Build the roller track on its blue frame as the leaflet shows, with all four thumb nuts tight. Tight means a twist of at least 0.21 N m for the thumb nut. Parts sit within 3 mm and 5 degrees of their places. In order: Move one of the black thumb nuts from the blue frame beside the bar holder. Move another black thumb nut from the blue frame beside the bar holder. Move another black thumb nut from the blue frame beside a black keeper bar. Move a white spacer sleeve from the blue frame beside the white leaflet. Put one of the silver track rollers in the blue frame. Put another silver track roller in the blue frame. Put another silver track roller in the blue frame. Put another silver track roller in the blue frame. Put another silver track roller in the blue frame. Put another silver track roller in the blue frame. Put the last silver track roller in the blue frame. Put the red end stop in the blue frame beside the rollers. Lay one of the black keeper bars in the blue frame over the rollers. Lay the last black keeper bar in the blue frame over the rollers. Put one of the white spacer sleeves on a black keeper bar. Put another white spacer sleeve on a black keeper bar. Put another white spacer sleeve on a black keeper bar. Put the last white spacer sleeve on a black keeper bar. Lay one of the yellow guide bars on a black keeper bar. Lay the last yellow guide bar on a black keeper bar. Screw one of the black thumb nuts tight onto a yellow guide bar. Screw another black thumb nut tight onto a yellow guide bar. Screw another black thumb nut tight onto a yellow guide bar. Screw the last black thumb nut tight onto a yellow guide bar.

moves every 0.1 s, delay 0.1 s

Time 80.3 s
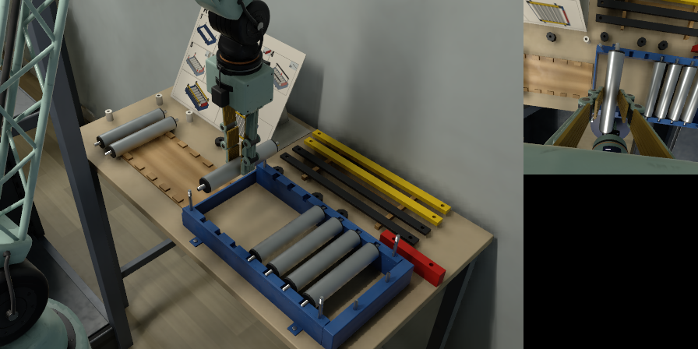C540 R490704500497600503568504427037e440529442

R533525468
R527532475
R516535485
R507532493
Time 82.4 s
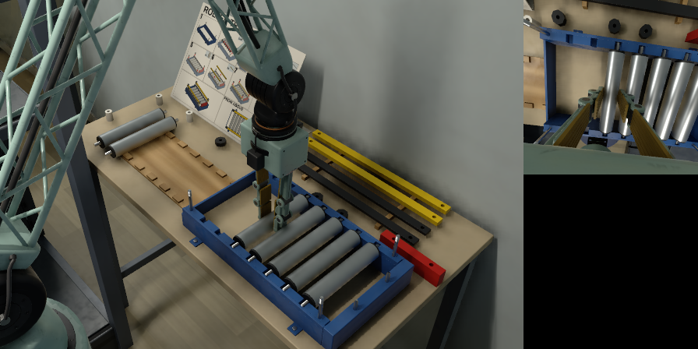C540 R506730484499600501568502427037e463541448

R500501500500500500500
R500501500
hold
hold
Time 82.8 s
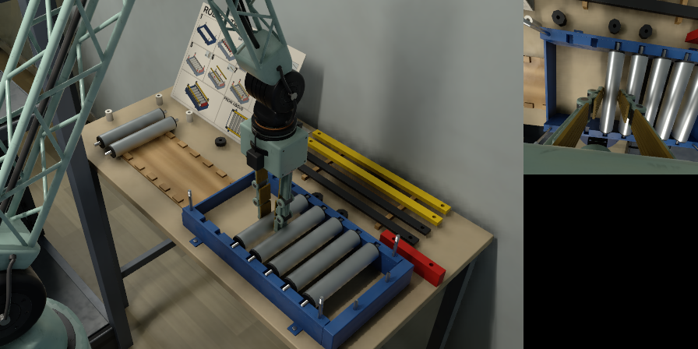C540 R506730484499600501568501427041e463541448

hold
R500494499
R500486499500500500505
R499478500
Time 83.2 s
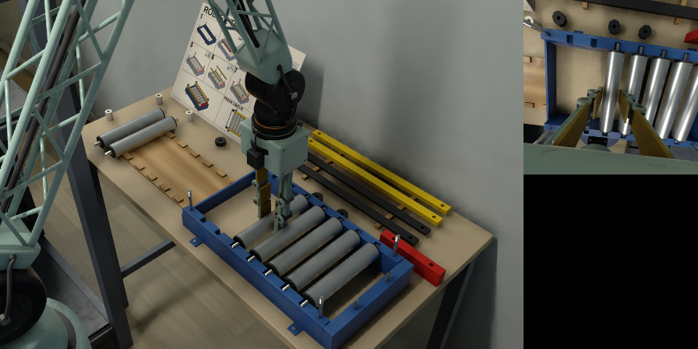C540 R506727484499600501568501427041e461540447

R497476504
R489480512500500501497
R481485521
R472491531
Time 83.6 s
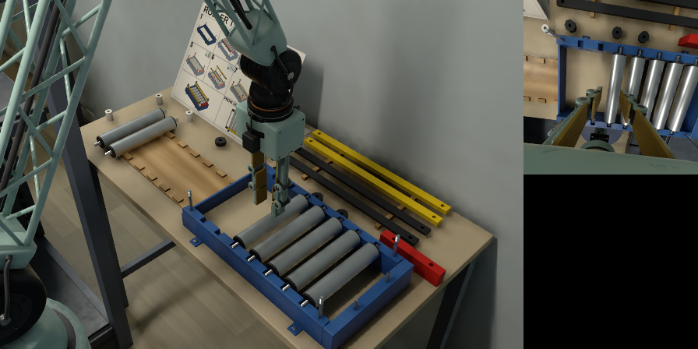C540 R503719487499600501568502427043e455536444

R465493537500500500500
R461497540
R460500540
R460502540
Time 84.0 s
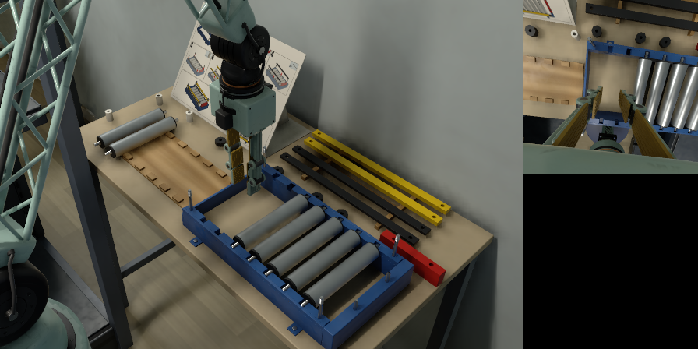C540 R487717504500600500568500427043e443535453

R460503540
R461503539
R463502538
R463502538
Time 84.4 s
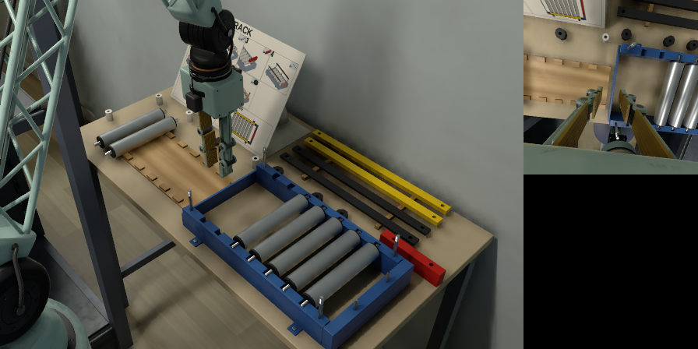C540 R471718521500600500568499427043e435537462

R462503538
R461504539
R461504539
R462503540
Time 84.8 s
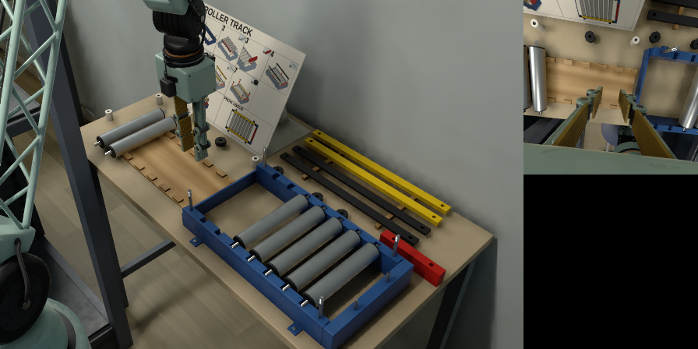C540 R457719534500600500568500427043e429539469

R461503540
R461503540
R461503539
R462505538
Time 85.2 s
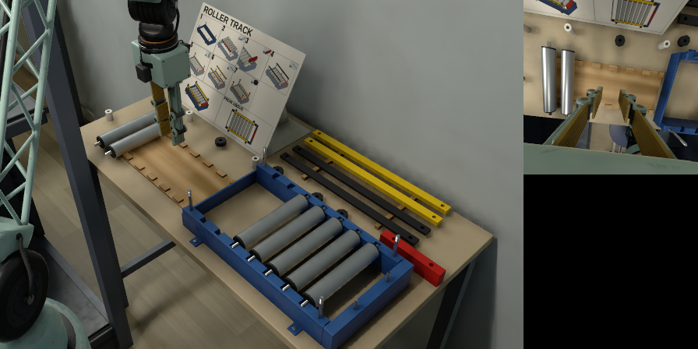C540 R439720553500600500568500427043e418544482

R463506538
R466508537
R469509534
R474511528
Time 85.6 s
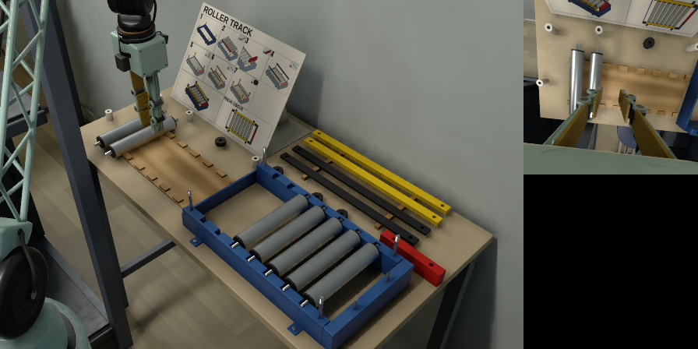C540 R425722568500600500568500427043e411549491

R480513522
R489513512
R495511505
R499506501
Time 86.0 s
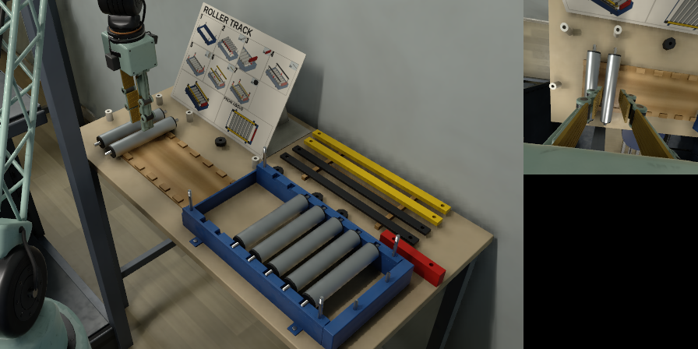C540 R419727574499600500568500427043e408554497

hold
hold
hold
R500501500
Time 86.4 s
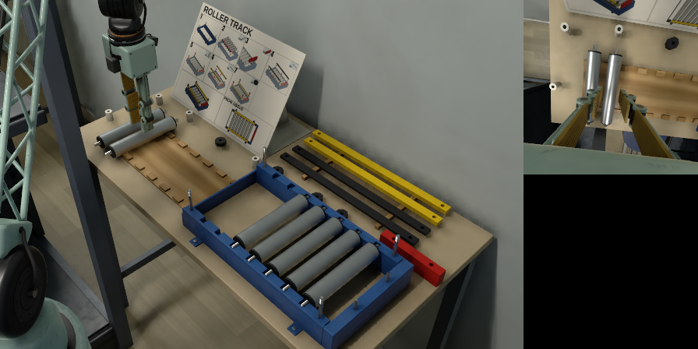C540 R419728574499600501568502427043e409554497

hold
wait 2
R499506500
R499512499
R500518499
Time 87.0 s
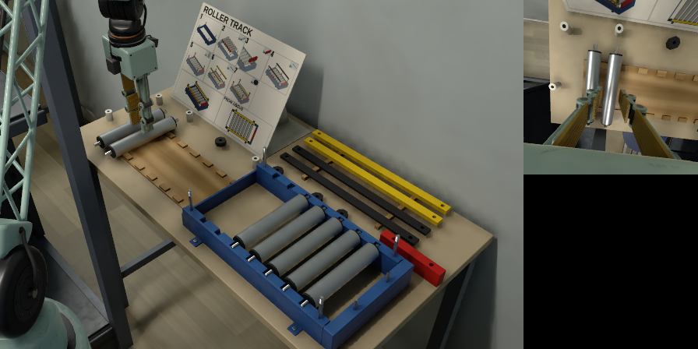C540 R419729574499600501568502427043e409554497

R500519500
R500516500
R499511500
hold
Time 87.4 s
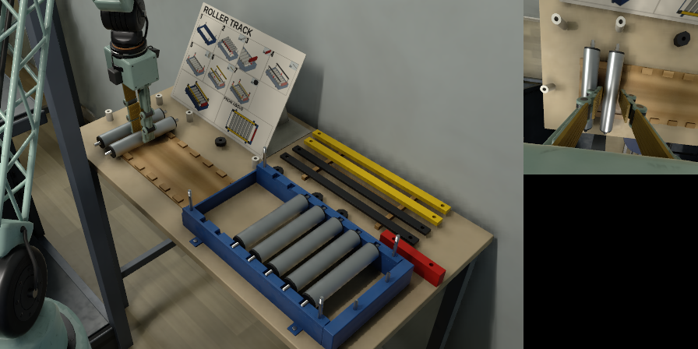C540 R419736574499600501568501427043e409558502

R500501500
hold
R500500500500500500488
hold
hold
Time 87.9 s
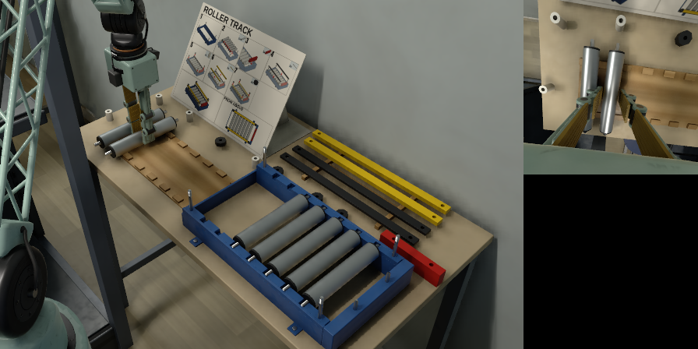C540 R419737574499600501568502427043e409559502

hold
hold
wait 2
R500500500500500500490
hold
